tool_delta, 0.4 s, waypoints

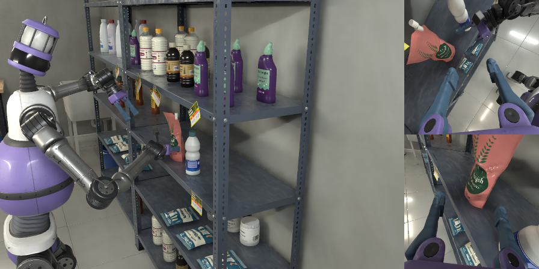R -175 630 1694, 16 31 94, 99 0 -16, 100. L -332 464 1699, 56 82 -13, -34 9 -94, 60. Camera 729, 0 31 95, 100 1 0

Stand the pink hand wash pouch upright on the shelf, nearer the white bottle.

R484467471513500496500 L500500500
